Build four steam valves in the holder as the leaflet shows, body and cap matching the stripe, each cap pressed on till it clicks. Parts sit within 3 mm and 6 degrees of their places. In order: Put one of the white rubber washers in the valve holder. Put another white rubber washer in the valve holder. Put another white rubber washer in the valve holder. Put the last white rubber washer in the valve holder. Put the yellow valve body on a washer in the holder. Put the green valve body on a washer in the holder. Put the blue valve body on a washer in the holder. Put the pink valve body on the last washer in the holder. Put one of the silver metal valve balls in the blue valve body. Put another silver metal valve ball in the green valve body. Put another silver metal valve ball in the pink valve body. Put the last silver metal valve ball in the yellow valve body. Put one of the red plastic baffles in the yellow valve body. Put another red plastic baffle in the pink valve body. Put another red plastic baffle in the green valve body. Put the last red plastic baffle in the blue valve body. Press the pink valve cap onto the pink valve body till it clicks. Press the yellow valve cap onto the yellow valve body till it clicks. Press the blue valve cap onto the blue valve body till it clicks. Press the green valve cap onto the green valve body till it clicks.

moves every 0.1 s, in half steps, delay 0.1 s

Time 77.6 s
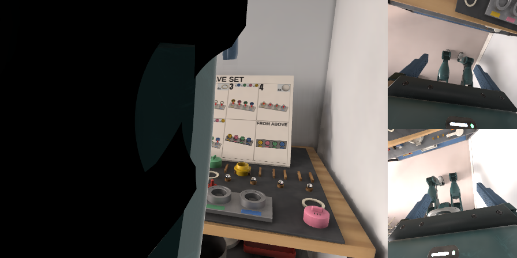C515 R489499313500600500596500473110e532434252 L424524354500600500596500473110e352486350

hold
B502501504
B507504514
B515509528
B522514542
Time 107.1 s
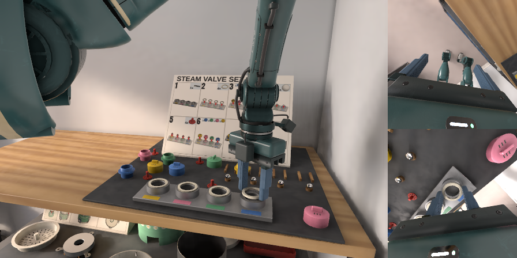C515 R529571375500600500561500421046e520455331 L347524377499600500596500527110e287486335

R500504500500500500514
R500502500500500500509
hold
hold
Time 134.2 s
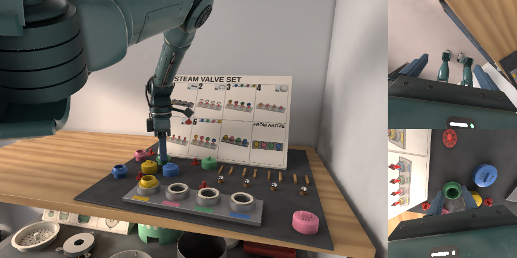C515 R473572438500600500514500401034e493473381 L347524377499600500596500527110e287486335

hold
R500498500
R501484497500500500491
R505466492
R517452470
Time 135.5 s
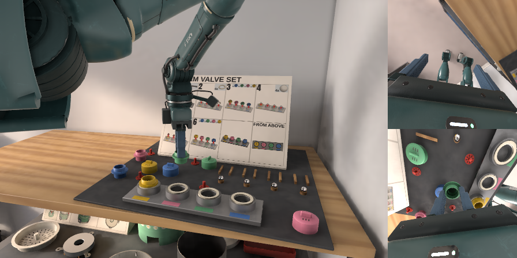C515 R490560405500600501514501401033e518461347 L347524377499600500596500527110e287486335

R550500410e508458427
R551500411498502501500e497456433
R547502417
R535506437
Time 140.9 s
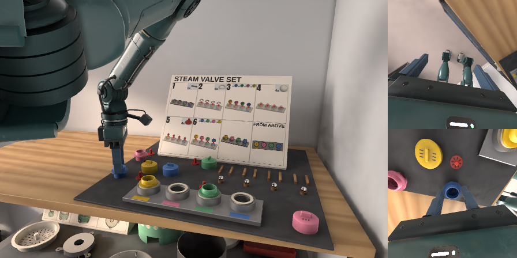C515 R445572416500600500514500401044e489468381 L347524377499600500596500527110e287486335

hold
R500500500
hold
R500498500500500500492
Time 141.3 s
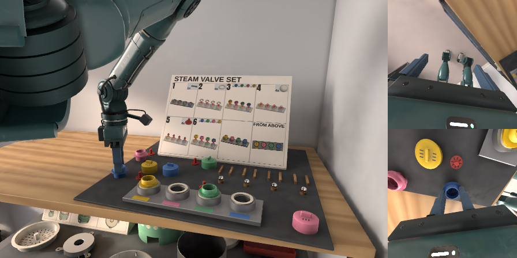C515 R445572416500600500514500401032e489468381 L347524377499600500596500527110e287486335

R502482499
R507466495
R526450484
R551442471
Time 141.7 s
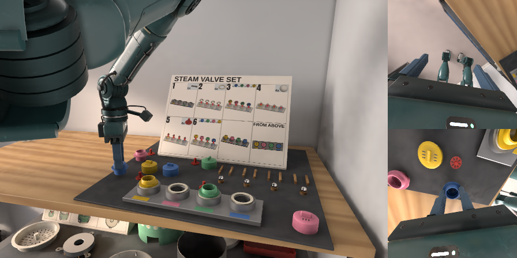C515 R447566415500600500514500401032e493464377 L347524377500600500596500527110e287486335

R573452461
R584472455
R589486451499500498500
R589494451
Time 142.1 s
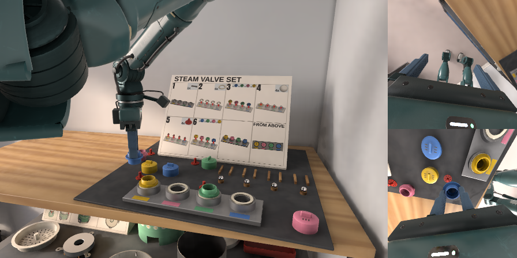C515 R462558407499600500514500401032e511464361 L347524377500600500596500527110e287486335

R587498452
R581502454e553514422
R581502454e525478427
R586500454e508456429
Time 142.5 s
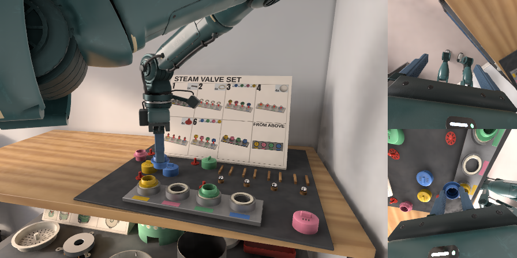C515 R482558395500600500514500401032e523466343 L347524377500600500596500527110e287486335

R589500453e499450432
R592500450
R592498450500502500500
R591498450
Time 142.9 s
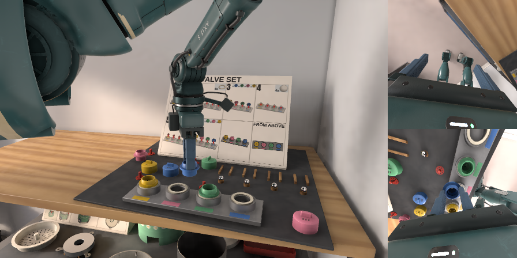C515 R499558385500600500514500401032e522456328 L347524377500600500596500527110e287486335

R591502450
R589506451499500498500
R571510462
R544518476
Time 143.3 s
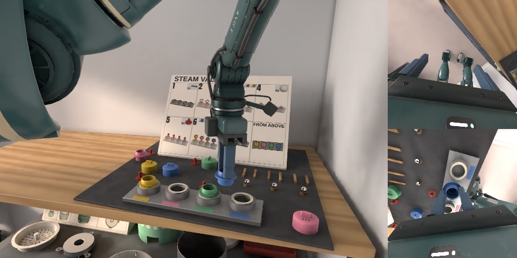C515 R518559374500600500514500401032e521453318 L347524377500600500596500527110e287486335

R524516489
hold
R502502499
hold
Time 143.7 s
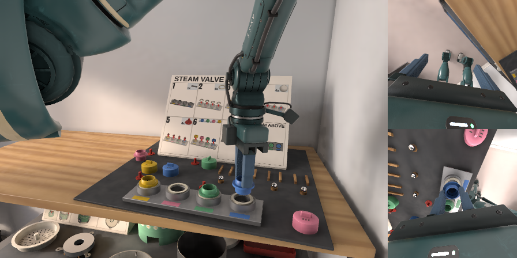C515 R523562372500600500514500401032e521454318 L347524377499600500596500528110e287486335

hold
hold
R498510501
R497520499
R499524498
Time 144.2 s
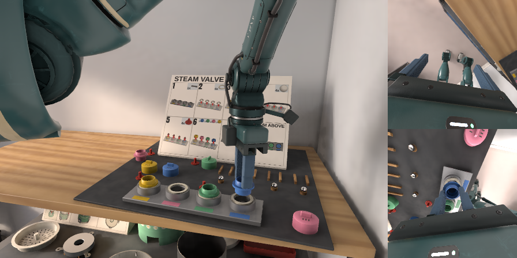C515 R522563372500600500514500401032e522455319 L347524377499600500596500527110e287486335

R499524498
R500520500
R502516499
R500512500
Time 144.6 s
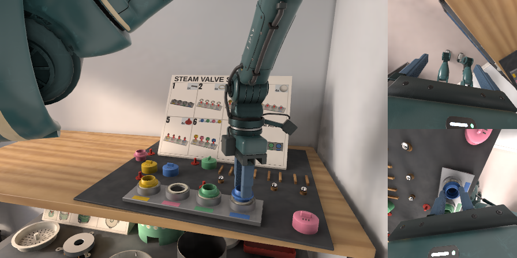C515 R522568372500600500514500401032e523457322 L347524377499600500596500527110e287486335

R500506500500500500514
R500502500500500500509
hold
hold
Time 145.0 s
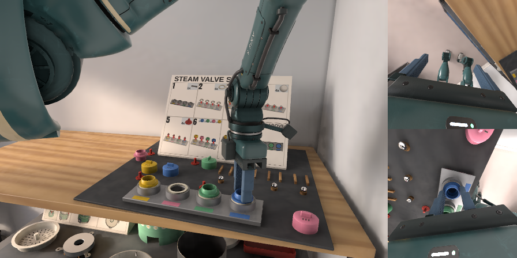C515 R522569372500600500514500401041e523458322 L347524377499600500596500527110e287486335

R498498501
R494484506
R486472516
R464474541
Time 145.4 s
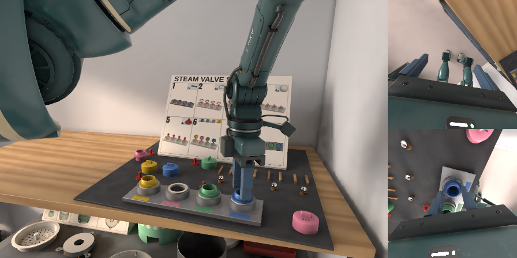C515 R521566373500600500514500401041e523457321 L347524377499600500596500527110e287486335

R440484564
R428494577
R425498580
R425500580500498500500
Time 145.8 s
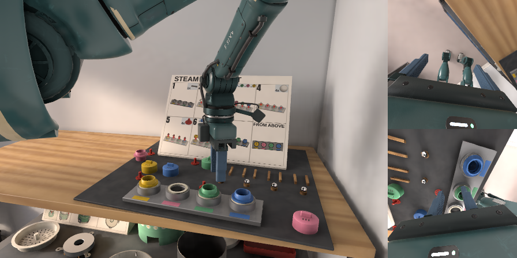C515 R506564389500600499513499401041e525464332 L347524377499600500596501528110e287486335

R428502577500498500505
R445502560
R462500541
R467498533503498501497
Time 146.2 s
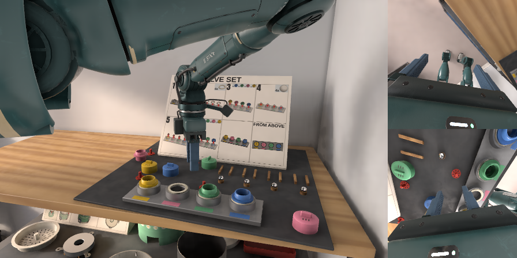C515 R494564403500600499514499401046e529483341 L347524377499600500596501527110e287486335

R472498534
R474500535502500499500
R468502541502502499500e462662531
R451498554e446608556
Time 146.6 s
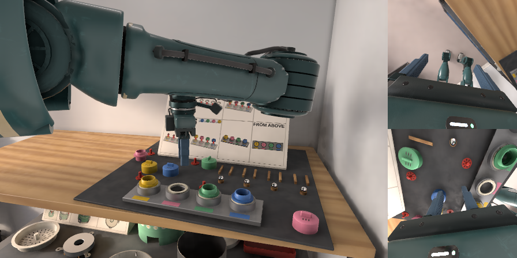C515 R488564410499600500513500401043e526516345 L347524377499600500596501527110e287486335

R443498559e440570568
R435500568502500499504e438536575
R430500576e434514583
R425498582e427506581
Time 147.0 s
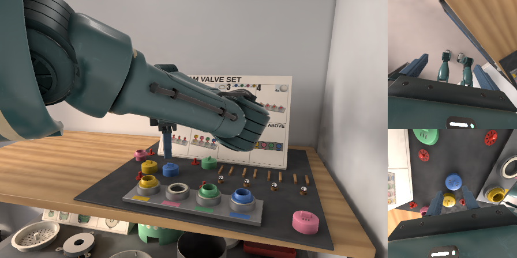C515 R474564424500600500513500401047e512526362 L347524377499600500596501527110e287486335

R425500582e424498578
R427500580e419494571
R432502576e418494561
R447506559
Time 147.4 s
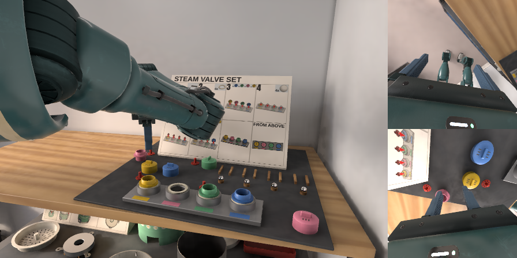C515 R458564442500600499513499401047e494525378 L347524377499600500596501527110e287486335

R466508540502500499503
R483506519
R496504506503500501496
hold
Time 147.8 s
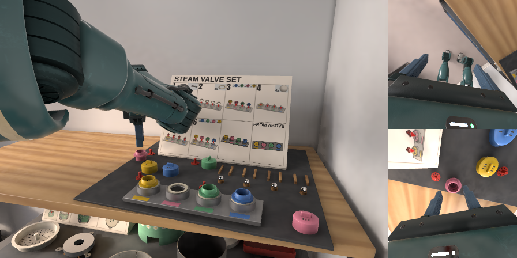C515 R453565447500600500513500401046e488525382 L347524377499600500596500527110e287486335

R502500499500500500500
R500500500
hold
hold
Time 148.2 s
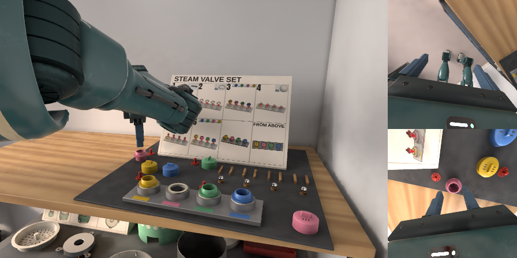C515 R454565447500600500513500401046e488525382 L347524377499600500596500527110e287486335

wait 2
R499514498
R498528494500500500503
R498532494
R499530496500500500496
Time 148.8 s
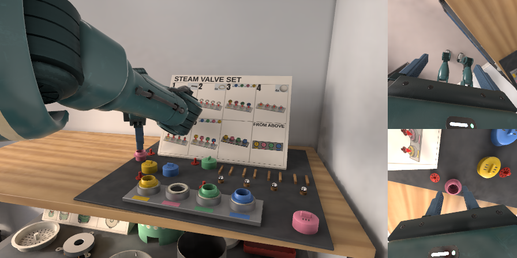C515 R453569446500600500513500401049e488526381 L347524377499600500596500527110e287486335

R497520499
R498510501
R500504500
hold
